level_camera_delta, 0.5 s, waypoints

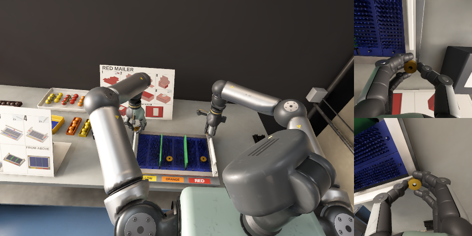R 262 762 712, 0 100 -6, 26 5 96, 23, tips 0 -17 144, 23 8 143, 0 23 147, -23 8 143. L -136 764 710, 0 100 -7, -100 0 2, 22, tips 0 16 143, 23 -8 144, 0 -24 148, -23 -9 144. Base. Camera 806, 7 68 73, 99 -11 0

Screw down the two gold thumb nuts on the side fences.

R499501501500503500485t500505498i500501501m500492498r500502501 L502499502500504499485t500495498i500500500m500510497r500499500 B500500500
